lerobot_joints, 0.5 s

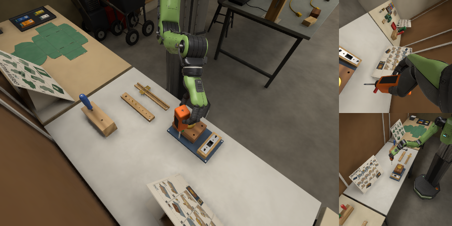R joints 30 15 90 -76 -25, 639 -319 297, 10 -47 -88, 98 22 0, 35, tips 15 20 124, 22 71 125, 4 71 125, -13 70 122. Torso joints 938. Base. Camera 923 -481 806, -51 18 -84, 32 95 1
{"j1.pos": 29.8, "j2.pos": 14.6, "j3.pos": 89.8, "j4.pos": -76.5, "j5.pos": -24.6, "grip.pos": 37, "thumb_x.pos": 15.0, "thumb_y.pos": 20.4, "thumb_z.pos": 124.2, "index_x.pos": 22.0, "index_y.pos": 70.7, "index_z.pos": 125.1, "middle_x.pos": 3.9, "middle_y.pos": 71.1, "middle_z.pos": 125.5, "ring_x.pos": -12.6, "ring_y.pos": 70.4, "ring_z.pos": 121.9, "t1.pos": 938.4, "forward.pos": 0.0, "left.pos": 0.0, "turn_left.pos": 0.0}

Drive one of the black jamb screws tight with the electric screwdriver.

{"j1.pos": 34.8, "j2.pos": 6.0, "j3.pos": 77.9, "j4.pos": -67.5, "j5.pos": -35.4, "grip.pos": 21, "thumb_x.pos": 15.0, "thumb_y.pos": 56.3, "thumb_z.pos": 111.3, "index_x.pos": 20.6, "index_y.pos": 50.5, "index_z.pos": 119.1, "middle_x.pos": 4.0, "middle_y.pos": 60.5, "middle_z.pos": 121.8, "ring_x.pos": -12.0, "ring_y.pos": 63.6, "ring_z.pos": 120.0, "t1.pos": 938.6, "forward.pos": 0.0, "left.pos": 0.0, "turn_left.pos": 0.0}
